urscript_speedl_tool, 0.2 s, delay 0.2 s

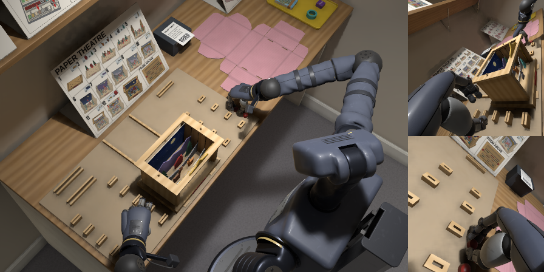R 210 1349 943, 0 100 0, -81 0 59, 12, tips 15 31 125, 24 58 126, 6 59 125, -10 40 66, -21 39 60. L -89 1181 438, 1 90 44, -1 44 -90, 31, tips 15 -23 124, 24 -70 125, 6 -69 125, -10 -40 66, -21 -39 60. Base. Camera 2194, 6 85 52, 100 -7 0

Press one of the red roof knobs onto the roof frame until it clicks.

speedl(in_tool([-0.001, 0.000, -0.052, 0.00, 0.00, 0.00]), a=5) # right
rq_move(255) # right
set_thumb([0.005, 0.039, -0.017]) # right
set_index([-0.005, -0.023, -0.006]) # right
set_middle([0.000, -0.012, -0.006]) # right
set_ring([0.000, 0.000, -0.005]) # right
set_little([0.005, 0.000, -0.007]) # right
speedl(in_tool([0.000, 0.000, 0.000, 0.00, 0.00, 0.00]), a=5) # left
rq_move(171) # left
set_thumb([0.000, 0.000, 0.000]) # left
set_index([0.000, 0.000, 0.000]) # left
set_middle([0.000, 0.000, 0.000]) # left
set_ring([0.000, 0.000, 0.000]) # left
set_little([0.000, 0.000, 0.000]) # left
set_base([0.000, 0.000, 0.00])
